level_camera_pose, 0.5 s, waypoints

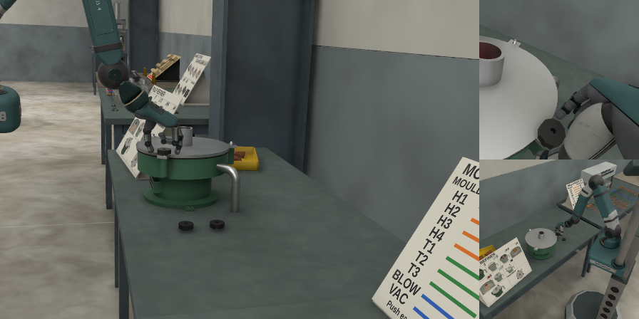R -184 307 1412, 1 96 27, 100 0 -4, 34, tips 15 13 124, 15 81 126, 7 43 74. Base. Camera 482, 1 23 97, 100 -4 0
R454577603501596527600500496034t500500500i500500500m500500500 B500500500

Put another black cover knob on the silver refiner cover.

R462572590501599516600499498035i500501499
